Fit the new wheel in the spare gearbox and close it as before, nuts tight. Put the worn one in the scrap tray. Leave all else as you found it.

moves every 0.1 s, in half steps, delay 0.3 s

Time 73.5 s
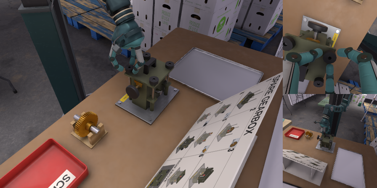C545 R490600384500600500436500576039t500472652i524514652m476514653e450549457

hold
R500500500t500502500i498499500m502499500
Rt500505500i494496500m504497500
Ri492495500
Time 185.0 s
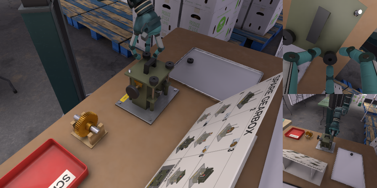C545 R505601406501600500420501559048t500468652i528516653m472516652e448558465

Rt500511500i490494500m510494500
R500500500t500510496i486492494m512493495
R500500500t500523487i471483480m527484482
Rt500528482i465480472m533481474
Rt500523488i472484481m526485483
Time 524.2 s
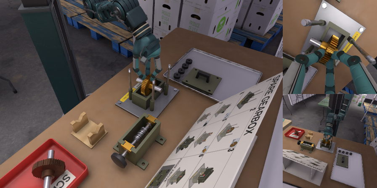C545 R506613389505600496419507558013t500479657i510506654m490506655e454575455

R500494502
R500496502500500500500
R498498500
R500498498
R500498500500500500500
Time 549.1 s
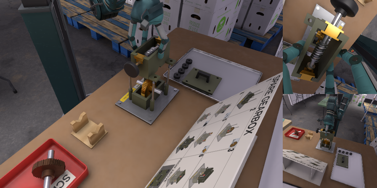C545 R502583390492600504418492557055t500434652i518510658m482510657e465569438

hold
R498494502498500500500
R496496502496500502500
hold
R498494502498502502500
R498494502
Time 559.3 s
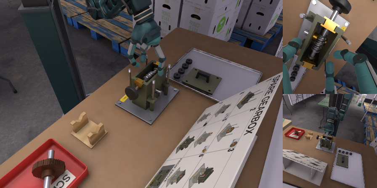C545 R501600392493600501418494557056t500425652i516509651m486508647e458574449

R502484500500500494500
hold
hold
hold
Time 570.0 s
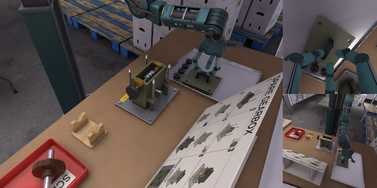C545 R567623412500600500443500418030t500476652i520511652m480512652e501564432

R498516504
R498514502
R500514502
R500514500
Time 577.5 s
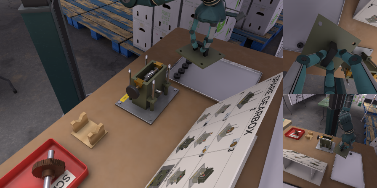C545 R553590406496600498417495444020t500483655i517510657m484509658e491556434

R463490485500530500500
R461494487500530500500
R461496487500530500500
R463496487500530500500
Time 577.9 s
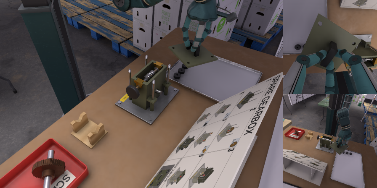C545 R544588403494600498406494466020t500483655i517510657m484509658e485560435

R463496487500530502500
R463496485500530500500
R461498483500532500500
R461496485500530500500
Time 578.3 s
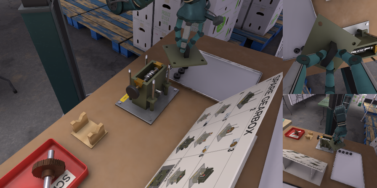C545 R536587400494600500401494488020t500483655i517510657m484509658e480563436

R459498485500530500500
R459498485500530502500
R461498485500530502500
R463496485498530500500
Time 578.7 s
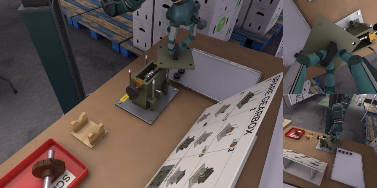C545 R527587396495600502401494512020t500483655i516510657m484509658e475566437

R463498487498532500500
R463498487500532500500
R463496487500530500500
R465496489500528500500
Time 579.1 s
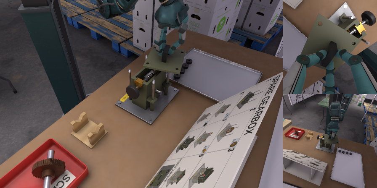C545 R519587393495600503407494536020t500483655i516510657m484509658e470568438

R469498486500526500500
R475502488500516502500
R479504492
R484504495
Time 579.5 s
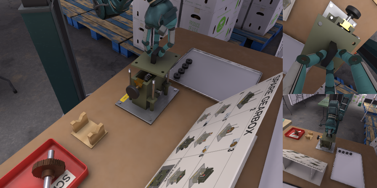C545 R511587390496600504417494555020t500483655i516510657m484509658e467569439

R488504495
hold
hold
hold
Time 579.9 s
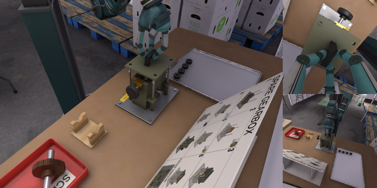C545 R507589388495600504418494557020t500483655i516510657m484509658e465569439

R500500500
R498502500
R498502502
R498502502
R500504502
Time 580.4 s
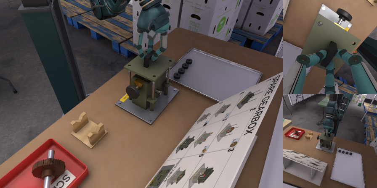C545 R507589388495600504418493557020t500483655i516510657m484509658e465570440

R500506500
R500506502
R498504502
R500504500
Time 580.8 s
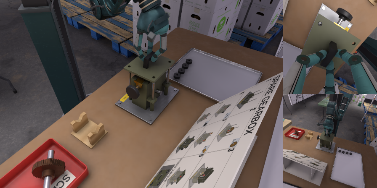C545 R507591388495600504418494557020t500483655i516510657m484509658e464570440

R500506500
R498506502
R498504502
hold
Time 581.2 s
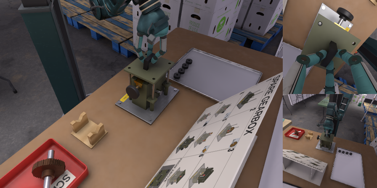C545 R507592388495600504418494557020t500483655i516510657m484509658e464570441

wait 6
R498500502
R498502500
R498504500
R498504502
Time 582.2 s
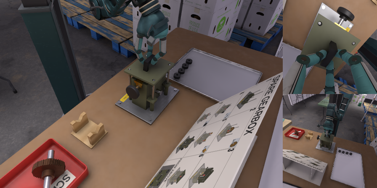C545 R507593388495600504418494557020t500483655i516509657m484509658e463571442

R500504502
R500504500500498500500
R498504500
R498504502
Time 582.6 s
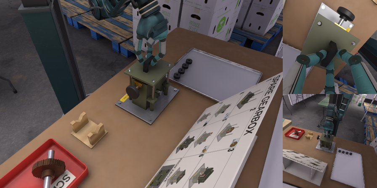C545 R507595388495600504418494557020t500483655i516510657m484509658e463571442

R500504502
R500504502
hold
hold
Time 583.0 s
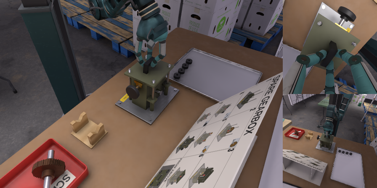C545 R507596388495600504418494556019t500483655i516509657m484509658e463571443

R498504502t500525487i488493494m511494495
Rt500509497i496498499m504498499
Rt500499500i501500500m499500500
Rt500499500i501501500m499501500
Rt500499499i502501499m498501499
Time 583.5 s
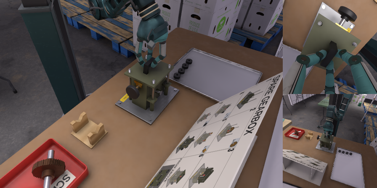C545 R507596388495600504418494556020t500483656i516510657m484509658e463571443

Rt500499499i503501500m497502500
Rt500497499i504503499m495503499
Rt500494498i505503497m494503497
Rt500491497i506504496m494504496
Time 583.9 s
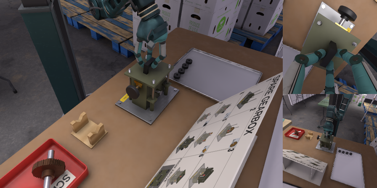C545 R507597389495600504418494556025t500479656i518511657m482510657e462571443

Rt500491498i506504497m494504497
Rt500496499i504502499m496502498
hold
R500496498m500500499
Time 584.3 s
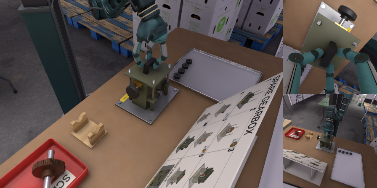C545 R507597389495600504418494556040t500471653i524514653m476514654e462571443

R500486498t500501500
R500474500
R500470500i500500499
R502470500
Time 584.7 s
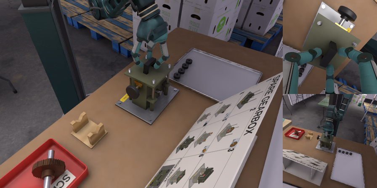C545 R507595388495600504418494556043t500470653i526515653m475515652e463571442

R502482500
R500494500
hold
hold
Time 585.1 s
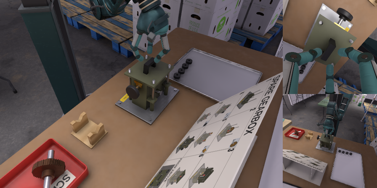C545 R507590388495600504418494556042t500470653i526515652m475515652e465570440

hold
hold
hold
R502502500
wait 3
R518500521498486498500
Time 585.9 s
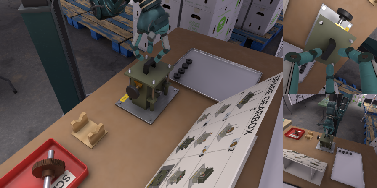C545 R507590388495600504418494556042t500470653i526515652m475515652e465570440

R537500543498472496500
R544500551498468496500
R544500551500466496500
R546500551500466496500
R546502551498466496500
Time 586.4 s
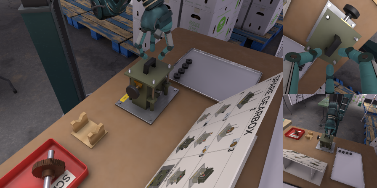C545 R512590394497600502411496545042t500470653i526515652m475515652e465571443

R544508551498468496500
R542512551500468496500
R542520549502466498500
R542528545500466498500
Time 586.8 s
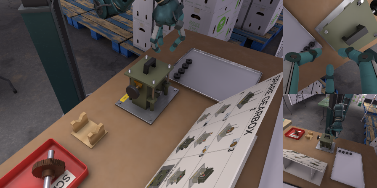C545 R522590405499600500402499520042t500470653i526515652m475515652e467571447

R542534545500466498500
R542538547502468500500
R542538549502468500500
R544538549500466498500
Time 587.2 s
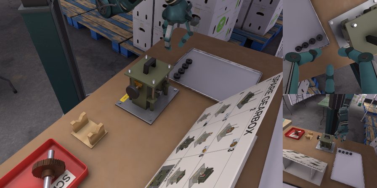C545 R532596416500600499400500494042t500470653i526515652m475515652e469571450

R542538549500466498500
R542538549500466500500
R542536547500468500500
R542534547502468498500
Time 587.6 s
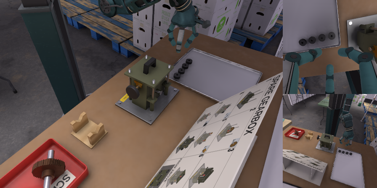C545 R541604427500600500405500469042t500470653i526515652m475515652e472571452

R537536543502466498500
R533538540500468500500
R529538534500476500500
R522536526500484498500
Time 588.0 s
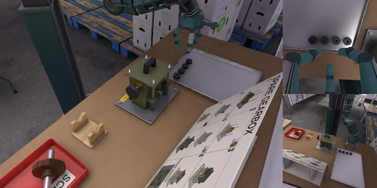C545 R551613437500600500416500446042t500470653i526515652m475515652e478569454

R516536523502488498500
R512538519502490498500
R511536515500492500500
R511532513500492500500
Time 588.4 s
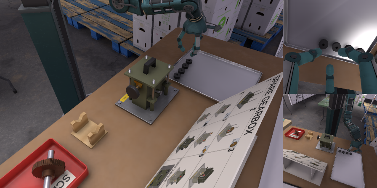C545 R557621444500600499426499432042t500470653i526515652m475515652e482568455

R507518508
hold
hold
R498500500
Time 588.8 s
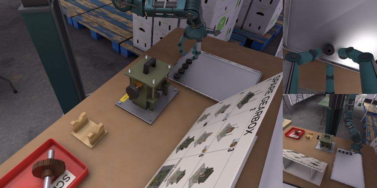C545 R559629448499600500431500428042t500470653i526515652m475515652e484566455

R500502500
R500510500
R500516498
R498520498
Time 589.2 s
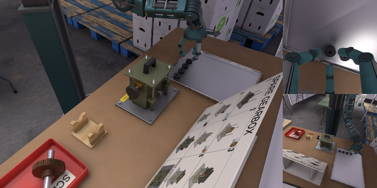C545 R559629448500600500431500428042t500470653i526515652m475515652e484567455

R500518498
R500516498
R500512498
R500512500
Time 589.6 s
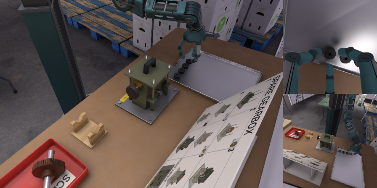C545 R559632448500600500431500428042t500470653i526515652m475515652e484566455

R500512500
R500512502
R500510502
R500506500
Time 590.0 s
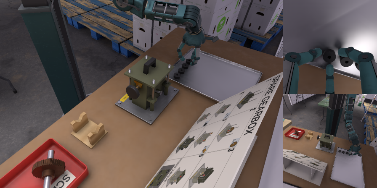C545 R559635447500600500431500428042t500470653i526515652m475515652e485566454

hold
hold
Rt500503500i498499500m502499500
Rt500509500i493496500m507496500
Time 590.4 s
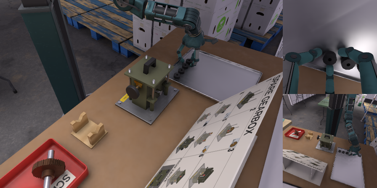C545 R559637447500600500431500428042t500471653i526515652m475515652e485566454

Rt500506500i495497500m505497500
Rt500508497i491495497m509495497
Rt500517492i480488489m521488489
Rt500525487i471483481m530483480
Rt500525486i470483480m530483479
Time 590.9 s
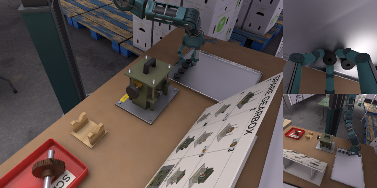C545 R559637447500600500431500428029t500478652i520512652m480511652e485566454

Ri472484481m529483480
hold
hold
R500496500
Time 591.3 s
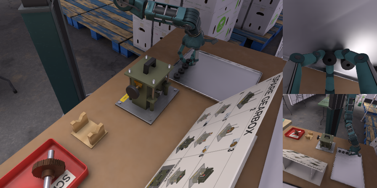C545 R559637447500600500431500428024t500480651i517510650m483510651e485566454

R500484500e500484500
R500468500e500466500
R500454500e500458500
R500448502e498460502
R500454502e498460500
R500462500e500460500
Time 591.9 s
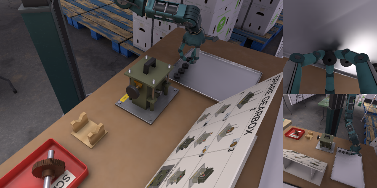C545 R559632447500600500431500428024t500480651i517510650m483510651e485560454

R500462500e500460500
R500460500e500460500
R500464500e500460500
R500476500e502462500
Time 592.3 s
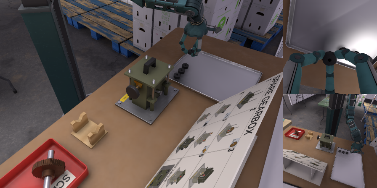C545 R559622447500600500431500428024t500480651i517510650m483510651e485551454

hold
R500500500
Ri473483482m528483481
Ri473483482m528482481
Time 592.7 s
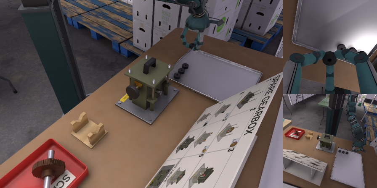C545 R559615447500600500431500428024t500480651i517510650m483510651e485544454

Ri473483482m528482481
R492490497i473483482m528482481
R477468486500506500500i473483481m528482480
R464452475500510500500i473483481m528482480
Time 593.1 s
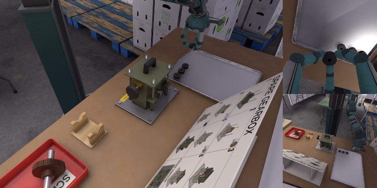C545 R559616447500600500431500428024t500480651i517510650m483510651e485544454

R460448471500510500500i473483481m528482480
R457450469500510500500i473483481m528482480
R453456468500510502500i473482481m528482480
R447464462500510502500i473482481m527482480
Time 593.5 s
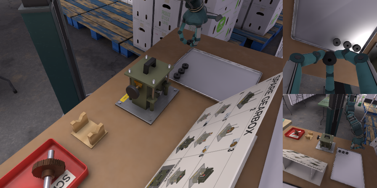C545 R552607443501600500427501432024t500479651i517510650m483510651e477548455

R440472457500512502500i473482481m527482480
R434478453500512502500i473482481m527482480
R430480451498510502500i473482481m527482480
R430478449498510500500i473482482m527482481
